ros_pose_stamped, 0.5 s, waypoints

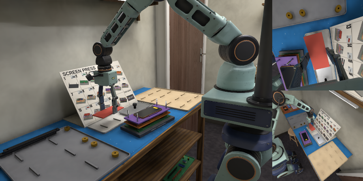R 536 201 90, 0 0 -100, 100 5 0, 69. Base. Camera -134 818 430, 60 -75 -28, -79 -61 -5
pose: {position: {x: 0.5363, y: 0.2014, z: 0.0901}, orientation: {x: 0.691, y: 0.723, z: 0.000, w: 0.000}}
gripper: {position: 0.0688}
base: {forward: 0.0000, left: 0.0000, turn_left: 0.000}

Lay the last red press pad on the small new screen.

pose: {position: {x: 0.4641, y: 0.1528, z: 0.1487}, orientation: {x: 0.729, y: 0.684, z: 0.000, w: -0.002}}
gripper: {position: 0.0593}
